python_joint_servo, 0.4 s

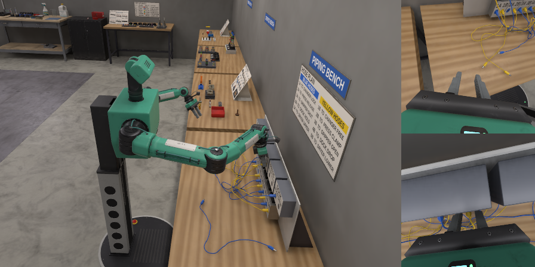R joints 85 16 -87 69 72 -81 55, 757 -55 237, 27 -1 -96, -1 -100 1, 29. L joints -45 50 55 121 86 -71 -30, 382 554 217, 56 -27 -79, -44 -90 0, 33. Torso joints 733. Base. Camera 387 -1402 1184, 1 87 -50, 100 1 3
right.servo_j([1.486, 0.274, -1.515, 1.201, 1.260, -1.414, 0.952])
right.gripper.move(0.029)
left.servo_j([-0.793, 0.878, 0.960, 2.105, 1.506, -1.245, -0.522])
left.gripper.move(0.033)
torso.move(0.733)
base.move(0.000, 0.000, 0.000)

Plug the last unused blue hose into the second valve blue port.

right.servo_j([1.487, 0.283, -1.513, 1.221, 1.258, -1.415, 0.962])
right.gripper.move(0.033)
